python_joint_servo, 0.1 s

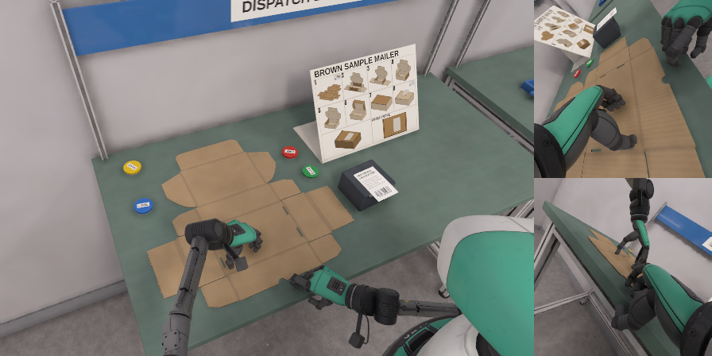R joints -7 36 -46 123 -30 -35 53, 365 -19 869, 45 22 -86, 77 39 50, 25, tips 17 19 106, 16 74 107, 6 44 74, -10 40 66, -21 39 59. L joints 60 33 -70 77 91 -59 -48, 520 62 903, 0 0 -100, -18 98 0, 65, tips 15 -7 124, 21 -87 125, 4 -87 125, -12 -88 122, -27 -85 110. Torso joints 340. Base. Camera 53 371 1834, 53 -41 -74, -55 -83 7
right.servo_j([-0.119, 0.632, -0.797, 2.152, -0.529, -0.605, 0.919])
right.gripper.move(0.025)
right.move_thumb(0.017, 0.019, 0.106)
right.move_index(0.016, 0.074, 0.107)
right.move_middle(0.006, 0.044, 0.074)
right.move_ring(-0.010, 0.040, 0.066)
right.move_little(-0.021, 0.039, 0.059)
left.servo_j([1.055, 0.574, -1.213, 1.337, 1.585, -1.022, -0.843])
left.gripper.move(0.065)
left.move_thumb(0.015, -0.007, 0.124)
left.move_index(0.021, -0.087, 0.125)
left.move_middle(0.004, -0.087, 0.125)
left.move_ring(-0.012, -0.088, 0.122)
left.move_little(-0.027, -0.085, 0.110)
torso.move(0.340)
base.move(0.000, 0.000, 0.000)

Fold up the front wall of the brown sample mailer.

right.gripper.move(0.024)
right.move_thumb(0.016, 0.019, 0.107)
right.move_index(0.017, 0.074, 0.108)
right.move_ring(-0.010, 0.041, 0.067)
left.servo_j([1.078, 0.510, -1.202, 1.225, 1.598, -1.041, -0.890])
left.gripper.move(0.072)
left.move_thumb(0.015, -0.004, 0.124)
left.move_index(0.021, -0.090, 0.125)
left.move_middle(0.004, -0.090, 0.125)
left.move_ring(-0.012, -0.091, 0.122)
left.move_little(-0.027, -0.091, 0.109)
